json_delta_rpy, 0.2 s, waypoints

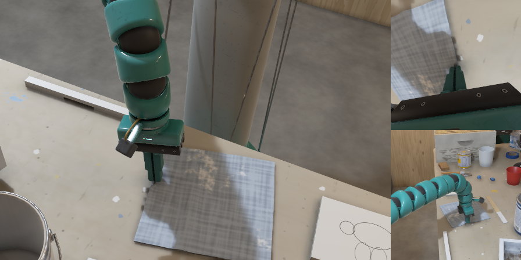R 691 107 23, 8 14 -99, 23 -97 -12, 2. Camera 1214 347 745, -66 -22 -72, -39 92 8

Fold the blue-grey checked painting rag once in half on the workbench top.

{"arm": {"position": {"x": 0.1, "y": -0.1, "z": 0.2}, "rotation": {"roll": 0.2, "pitch": 0.1, "yaw": 0.0}, "grip": 0.26}}
